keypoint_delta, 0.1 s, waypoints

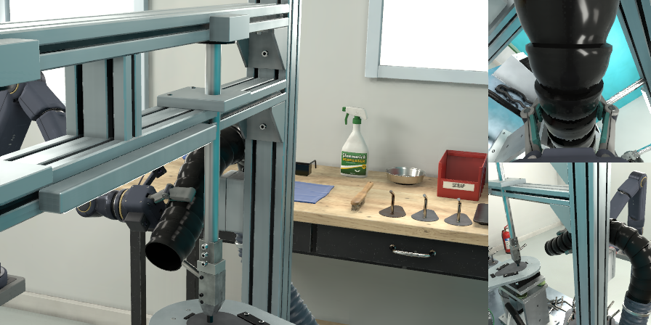R -76 416 1353, 90 -10 -42, -32 -81 -50, 71. Camera 1660, 1 23 97, 100 -2 0

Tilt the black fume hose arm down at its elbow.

R506502494501495507508505510
